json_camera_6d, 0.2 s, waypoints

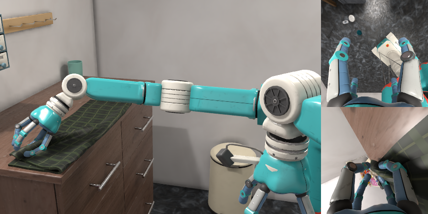R -370 108 898, -61 76 -21, 79 57 -21, 30, tips 0 -21 123, 22 0 123, 0 22 123, -21 0 124. L 186 185 544, 1 94 35, -51 -30 81, 126, tips 0 73 123, 73 0 123, 0 -73 123, -73 0 123. Camera 1249, 0 -94 -35
{"right": {"position": [-0.370, 0.108, 0.898], "rotation": [0.043, 0.294, 0.955, 0.791, 0.573, -0.213], "gripper": 0.030, "thumb": [0.000, -0.021, 0.123], "index": [0.022, 0.000, 0.123], "middle": [0.000, 0.022, 0.123], "ring": [-0.021, 0.000, 0.124]}, "left": {"position": [0.186, 0.185, 0.544], "rotation": [-0.858, 0.183, -0.480, -0.514, -0.296, 0.805], "gripper": 0.126, "thumb": [0.000, 0.073, 0.123], "index": [0.073, 0.000, 0.123], "middle": [0.000, -0.073, 0.123], "ring": [-0.073, 0.000, 0.123]}}

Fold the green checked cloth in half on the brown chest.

{"right": {"position": [-0.360, 0.089, 0.891], "rotation": [0.044, 0.294, 0.955, 0.791, 0.573, -0.213], "gripper": 0.036, "thumb": [0.000, -0.025, 0.123], "index": [0.025, 0.000, 0.123], "middle": [0.000, 0.025, 0.123], "ring": [-0.024, 0.000, 0.123]}, "left": {"position": [0.186, 0.185, 0.543], "rotation": [-0.858, 0.180, -0.482, -0.514, -0.297, 0.805], "gripper": 0.126, "thumb": [0.000, 0.073, 0.123], "index": [0.073, 0.000, 0.123], "middle": [0.000, -0.073, 0.123], "ring": [-0.073, 0.000, 0.123]}}
